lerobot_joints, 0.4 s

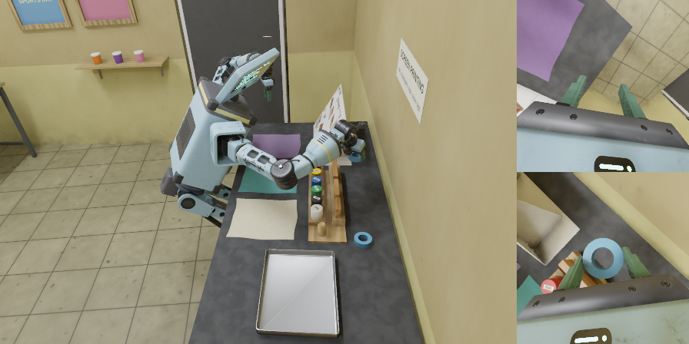R joints 115 68 -62 88 94 -81 -16, 600 -431 165, 43 29 -86, 57 -82 0, 67. L joints 155 66 -98 123 -68 100 -121, 402 301 183, 0 0 -100, 0 100 0, 60. Torso joints 311. Base. Camera -110 -1704 1112, 16 80 -58, 96 -26 -9
{"right_j1.pos": 115.5, "right_j2.pos": 68.3, "right_j3.pos": -62.0, "right_j4.pos": 87.7, "right_j5.pos": 94.5, "right_j6.pos": -80.6, "right_j7.pos": -15.8, "right_grip.pos": 61, "left_j1.pos": 155.0, "left_j2.pos": 65.6, "left_j3.pos": -98.4, "left_j4.pos": 123.3, "left_j5.pos": -67.9, "left_j6.pos": 99.9, "left_j7.pos": -121.3, "left_grip.pos": 54, "t1.pos": 310.7, "forward.pos": 0.0, "left.pos": 0.0, "turn_left.pos": 0.0}

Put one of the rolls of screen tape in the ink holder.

{"right_j1.pos": 112.2, "right_j2.pos": 79.4, "right_j3.pos": -59.1, "right_j4.pos": 92.2, "right_j5.pos": 101.6, "right_j6.pos": -81.8, "right_j7.pos": -23.8, "right_grip.pos": 52, "left_j1.pos": 155.0, "left_j2.pos": 65.6, "left_j3.pos": -98.4, "left_j4.pos": 123.3, "left_j5.pos": -67.9, "left_j6.pos": 100.0, "left_j7.pos": -121.3, "left_grip.pos": 54, "t1.pos": 310.7, "forward.pos": -0.1, "left.pos": 0.1, "turn_left.pos": 0.0}
